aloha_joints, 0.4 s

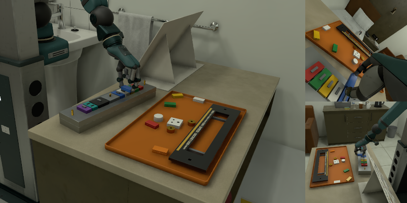R joints 103 21 121 1 -5, -44 -508 82, -6 1 -100, -15 -99 0, 21, tips 16 21 124, 16 71 125, 7 45 63. Torso joints 559. Base. Camera -846 -1005 475, 81 40 -43, 47 -88 6
[1.795, 0.368, 2.105, 0.024, -0.094, 0.22, 0.016, 0.021, 0.124, 0.016, 0.071, 0.125, 0.007, 0.045, 0.063, 0.559, 0.000, 0.000, 0.000]

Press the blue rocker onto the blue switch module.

[1.818, 0.332, 2.189, -0.021, -0.106, 0.06, 0.018, 0.045, 0.118, 0.018, 0.047, 0.118, 0.007, 0.045, 0.063, 0.559, 0.000, 0.000, 0.000]
